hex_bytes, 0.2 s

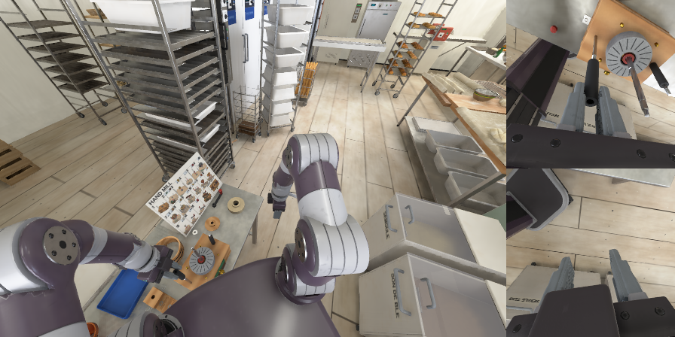R 106 696 389, -1 100 0, 6 0 100, 50. L -274 682 139, 30 95 -5, 13 1 99, 19. Base. Camera 979, 0 73 68, 100 0 0

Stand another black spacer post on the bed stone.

80080080080080080076E81C80483A800800800FFF800800800
